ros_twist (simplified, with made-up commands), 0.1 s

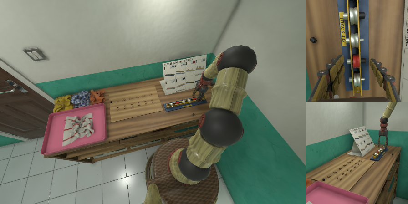R 503 -339 71, 0 0 -100, 100 0 0, 64. Base. Camera 44 170 934, 50 -13 -85, -25 -97 0

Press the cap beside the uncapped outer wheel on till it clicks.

twist: {linear: {x: 0.002, y: 0.003, z: -0.012}, angular: {x: 0.00, y: 0.00, z: 0.00}}
gripper: {position: 0.064}
cmd_vel: {linear: {x: 0.000, y: 0.000}, angular: {z: 0.00}}
